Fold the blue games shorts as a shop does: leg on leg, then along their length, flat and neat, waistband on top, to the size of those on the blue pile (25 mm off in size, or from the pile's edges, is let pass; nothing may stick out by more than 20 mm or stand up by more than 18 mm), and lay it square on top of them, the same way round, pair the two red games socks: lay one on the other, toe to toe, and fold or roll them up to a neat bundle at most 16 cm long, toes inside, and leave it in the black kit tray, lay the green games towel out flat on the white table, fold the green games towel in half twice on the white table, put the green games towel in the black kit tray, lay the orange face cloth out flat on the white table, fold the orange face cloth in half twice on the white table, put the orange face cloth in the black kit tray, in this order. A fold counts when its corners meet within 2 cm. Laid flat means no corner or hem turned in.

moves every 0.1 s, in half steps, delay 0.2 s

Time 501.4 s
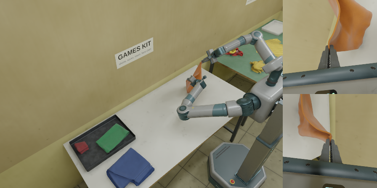C544 R634813678460576552465435568004e742747666 L594837644477550584564572475003e564809516

R493512510509466504500 L467464501480514523500
R492512507509466504500 L468466503480514523500
R492512507510466503500 L469466505480512523500
R492512507509466502500 L471468506479512522500
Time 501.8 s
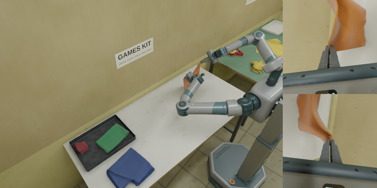C544 R632815680449572547454431556004e749751668 L588831644476557579551576461003e562798517

R492512507509466502500 L472468507479512522500
R494512508508468503500 L472470507479512522500
R495512506508470503500 L477474508482512521500
R495510506508472503500 L480478507484512518500
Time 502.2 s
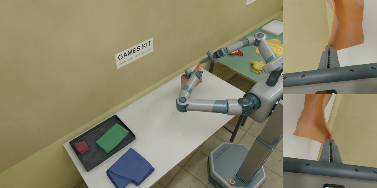C544 R630817681441570540445429544004e753753670 L583827645475562574540577450003e562792520

R498508503506478502500 L485482506488508513500
R497506500504486501500e504504501 L492486504491506508500
L496492502495502506500
R501498498502496501500
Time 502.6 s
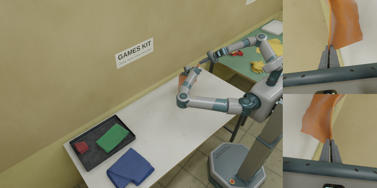C544 R629819683434567533440426531004e757757671 L579823647473566570528575440003e562785523

hold
hold
R501498498
hold
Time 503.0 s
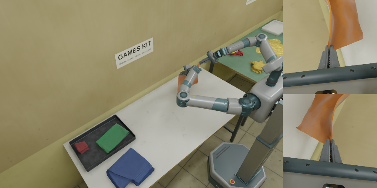C544 R629820683432567531439426528004e758756671 L578822648471567569525574438003e562784524

hold
hold
R500498497
L501498496
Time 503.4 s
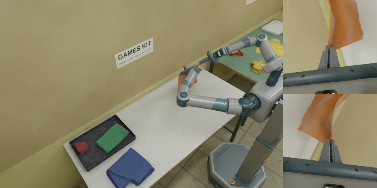C544 R629820683432567531439426528004e758757671 L578822648471567569525574438003e562784524

hold
hold
L501498498
hold
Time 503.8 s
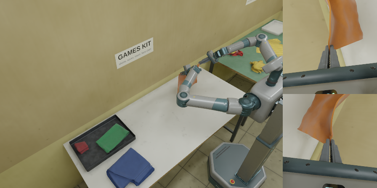C544 R629820683432567531439426528004e757757671 L578822647471567569525574438003e562784524

hold
hold
hold
hold
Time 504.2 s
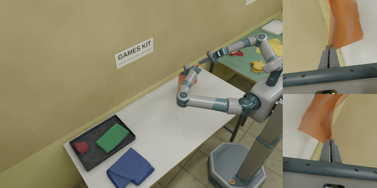C544 R629820683432567531439426528004e757757671 L578822647471567569525574438003e562784524

hold
hold
hold
hold
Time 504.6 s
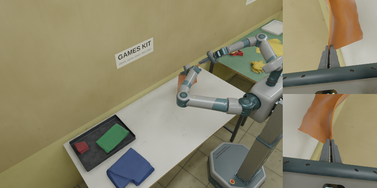C544 R629820683432567531439426528004e757757671 L578822647471567569525574438003e562784524

hold
hold
hold
hold
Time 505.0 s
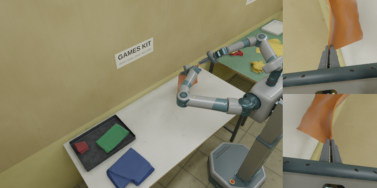C544 R629820683432567531439426528004e757757671 L578822647471567569525574438003e562784524

hold
hold
hold
hold
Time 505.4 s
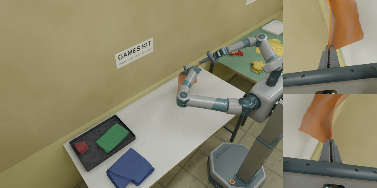C544 R629820683432567531439426528004e757757671 L578822647471567569525574438003e562784524

hold
hold
hold
hold
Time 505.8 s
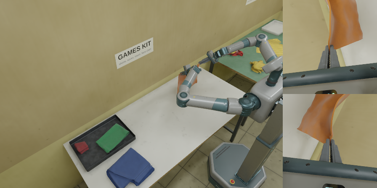C544 R629820683432567531439426528004e757757671 L578822647471567569525574438003e562784524

R500504500 L500504500
R498512503 L496512502
R492526507 L489526504
R492540507 L485538504e500516497
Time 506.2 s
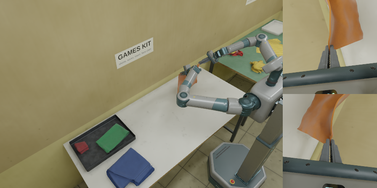C544 R629820683432567531439426528004e757757671 L578823647471567569525574438003e562784524

R499552502 L490550497
R508558493 L498558486
R520556480 L512556474
R531548468 L523546462
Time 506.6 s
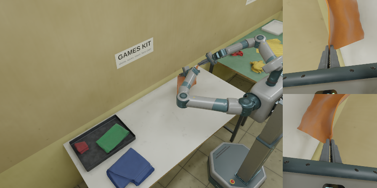C544 R627826684432567531439426528004e755761672 L576828648471567569525574438003e562787523

R539536457 L531534451
R545526449 L539524444
R546520442e519516502 L543520442
R546520442 L546518442
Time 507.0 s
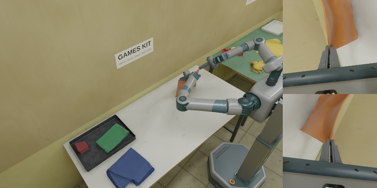C544 R631835680432567531440425528004e758768673 L578837643471567569525575438003e561792519

R546520442 L543520442
R545520443 L545520443
R543522445 L543522445
R543526445 L543526445
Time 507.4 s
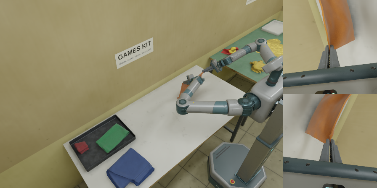C544 R639839670432567531440425528004e763771673 L585841633471567569525575438003e561795514

R541530445502500501500 L542530447502502501500e500518477
R539534447 L538532449
R539538447 L538536449
R538540449500500503500 L539536451502500501500
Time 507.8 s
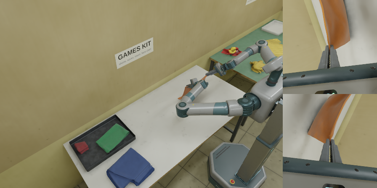C544 R646843661432566531440425528004e766775674 L592845624471566569525575439003e561798510

R539542451e508546499 L539540451
R537544453e504544498 L537542453
R537546453502500501500 L536544455502500501500
R535548453502500501500 L535546456
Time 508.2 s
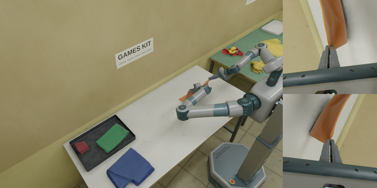C544 R652850653431565532441424528004e768783674 L599852616471565570524576439003e561803506

R533548455 L533548455502500501500
R532550457500500503500 L532548457
R534552458 L531550458502500501500
R533554459500500503500 L533552459
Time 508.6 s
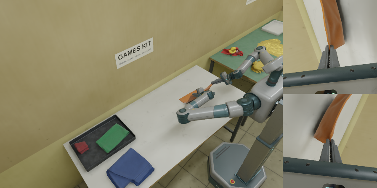C544 R658860644431565532441424527004e769794673 L605861607471565571524576440003e563812502

R533554459e506558489 L531554461504500501500
R531556461503500502500e501558488 L530554463
R529556461 L529556464
R527558463502500504500 L529556464502500501500
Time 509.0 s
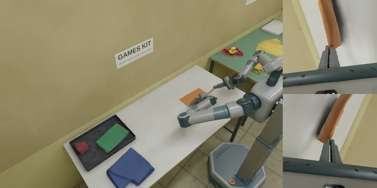C544 R664869638430564532442423527004e770805671 L610870601471564571524577441003e565820498

R526560465 L529558464e516540482
R529562464 L528558466502500501500e516538482
R527560463 L526558465502500501500e517538480
R527558463502500501500 L526556465502500501500e518538479
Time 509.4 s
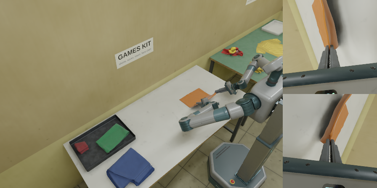C544 R668878633429562533443422526004e771813669 L614878596470563572524578442003e567826496

R527558463 L527556463e521538478
R529556464 L527554463e520536480
R529552464 L528550466e519534482
R527544467 L525542469e518530483
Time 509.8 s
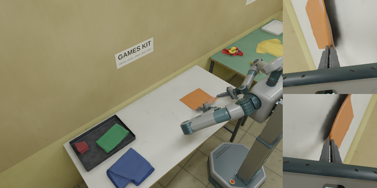C544 R672888627429562534444421526004e773823665 L618888590470562573523579443003e571832492

R521532476 L521530476e512520487
R514520481 L514520481e509512492
R508510489 L508510489e504506495
Le501502498
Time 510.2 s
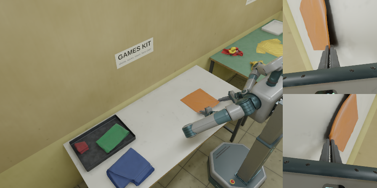C544 R676896621429562534444421526004e774831662 L622896585470562573523579443003e574838489

hold
hold
R501498498500500500519 L501498498502500501518
hold
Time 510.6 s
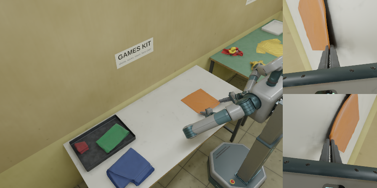C544 R677898620429562534444421526004e775832661 L623898583470562573523578443003e574838488

hold
hold
hold
R501496498 L502498497
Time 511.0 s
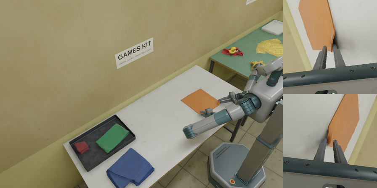C544 R677898620429562534444421526023e775832661 L623897583470561573523579443021e575839488

R504494498 L504496495
R507490498 L505494494
R509490494 L504490491
R513486492 L507488488
R519484492 L508486483
R522480491 L508482479
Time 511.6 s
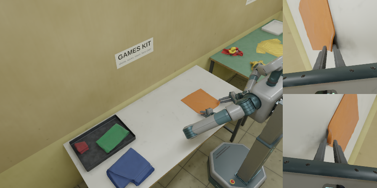C544 R678897619429562534444421526023e775832661 L624897582470561573523579443021e575839487

R523478490 L511480476
R524476488 L511478476
R524476488 L508484483
R519482492 L504490491
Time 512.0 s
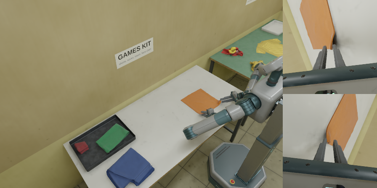C544 R681894618429562534444421526023e778831661 L625894580470561573523579443021e575838485

hold
hold
hold
hold
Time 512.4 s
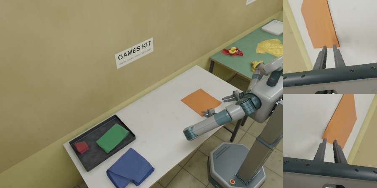C544 R684891617429562534444421526023e780831661 L625892577470561573523579443021e575838484

hold
R501494498 L501494498e495490506
R501482498e500478503 L501480498e495478506
R501462498e500458503 L501462498e496460505
R501446498e500444503 L503446500e499448502
R501438498e500438503 L503438500e499442502
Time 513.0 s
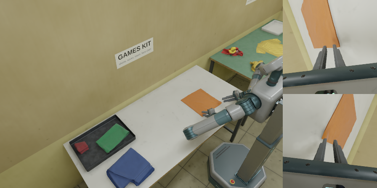C544 R684889617429562534444421526023e780828661 L625891577470561573523579443021e574835485

R501442498e500438503 L501440498e499442502
R501452498e502448501 L501452498e499450502
Re502468501 L501472498
hold
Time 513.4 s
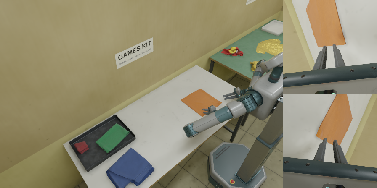C544 R684880617429562534444421526023e780821661 L626882577470561573523579443021e574828485

hold
hold
R498496503500500500519 L498496503498500499521
R491496508498500499500 L494496511
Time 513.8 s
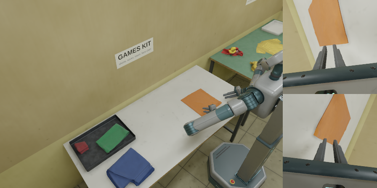C544 R684877617429562533444421526023e780817661 L626879577470561573523579443021e574824485

R481498518495502496500 L488498523495500496500
R471500529495504494500 L482498534492498497500
R461500539493506492500e460466523 L474498545489498494500
R457500545491508488500 L468498553488498493500
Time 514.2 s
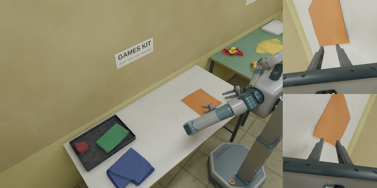C544 R682877619430563533443422528042e778815662 L624879580471563572524578442042e573822487

R453502550486510485500 L464502558483496490500
R449504552483514480500 L463502563477494488500
R448504553479516474500 L463504563472494484500e479450579
R448504553477518473500 L464504565468494483500
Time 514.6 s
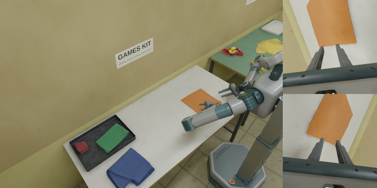C544 R675878626435568533440427533042e772809666 L619879588472569567527573437042e571819493

R447504555476520472500 L461502566468494483500
R447504555476520472500e425432517 L461502566468492483500
R447502555474520471500 L464500565469492482500
R447502555476518472500 L464500565467492481500
